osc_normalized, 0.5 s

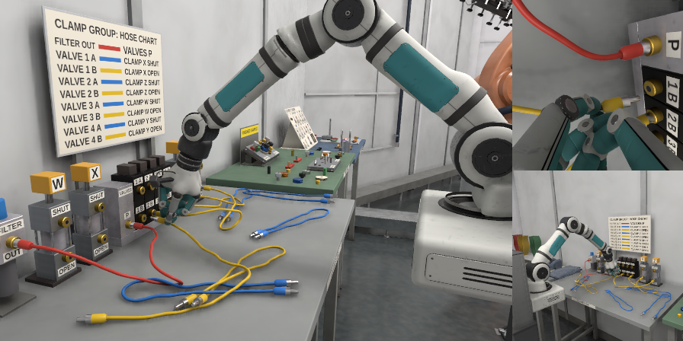R 745 47 59, 35 7 -93, 46 -88 11, 13, tips 0 -8 146, -20 7 93, 15 22 147, -5 7 148, 12 4 124. Base. Camera 159 806 393, 40 -89 -22, -91 -41 1

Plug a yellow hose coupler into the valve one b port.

[0.053, 0.017, 0.019, 0.001, 0.151, 0.139, 1.00, 0.000, 0.000, 0.000, 0.000, 0.000, 0.000, 0.000, 0.000, 0.000, 0.000, 0.000, 0.000, 0.000, 0.000, 0.000, 0.000, 0.000, 0.000]
